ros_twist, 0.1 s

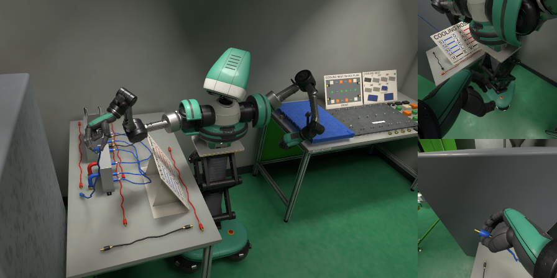R 417 -667 1392, 61 -11 -78, -12 -99 5, 13, tips 16 34 124, 23 62 125, 6 62 125, -10 43 56, -22 42 51. L 255 290 1143, -35 20 -91, 32 94 9, 29, tips 15 -25 124, 24 -69 125, 7 -68 125, -10 -40 66, -21 -39 60. Base. Camera 1414 -617 2093, -77 30 -56, 31 95 8

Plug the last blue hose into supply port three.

right_twist: {linear: {x: -0.006, y: 0.037, z: 0.111}, angular: {x: -0.04, y: -0.05, z: -0.05}}
right_gripper: {position: 0.000}
right_thumb: {thumb_x: 0.000, thumb_y: 0.000, thumb_z: 0.000}
right_index: {index_x: 0.000, index_y: 0.000, index_z: 0.000}
right_middle: {middle_x: 0.000, middle_y: 0.000, middle_z: 0.000}
right_ring: {ring_x: 0.000, ring_y: 0.000, ring_z: 0.000}
right_little: {little_x: 0.000, little_y: 0.000, little_z: 0.000}
left_twist: {linear: {x: 0.000, y: 0.000, z: 0.000}, angular: {x: 0.00, y: 0.00, z: 0.00}}
left_gripper: {position: 0.029}
left_thumb: {thumb_x: 0.000, thumb_y: 0.000, thumb_z: 0.000}
left_index: {index_x: 0.000, index_y: 0.000, index_z: 0.000}
left_middle: {middle_x: 0.000, middle_y: 0.000, middle_z: 0.000}
left_ring: {ring_x: 0.000, ring_y: 0.000, ring_z: 0.000}
left_little: {little_x: 0.000, little_y: 0.000, little_z: 0.000}
cmd_vel: {linear: {x: 0.000, y: 0.000}, angular: {z: 0.00}}
